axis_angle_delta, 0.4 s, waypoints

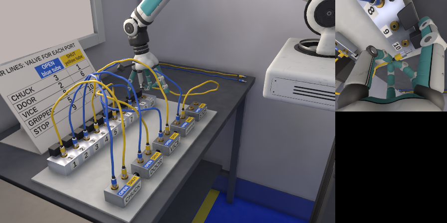R 638 -39 952, -24 -1 -97, 1 -100 0, 4, tips 0 -9 134, 89 -29 145, 6 8 134, -7 9 134, -88 -29 145. Base. Camera 54 900 1442, 42 -77 -47, -88 -47 -1

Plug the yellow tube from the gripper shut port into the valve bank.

position: -0.1 0.5 -2.5; rotation: 0.26 0.39 -0.88 6.3; gripper: 0.0; thumb: 0.0 0.6 -0.4; index: 0.4 -0.1 -0.2; middle: -0.3 -0.4 -0.3; ring: 0.3 -0.4 -0.4; little: -0.5 -0.1 -0.2
base: 0.0 0.0 0.0
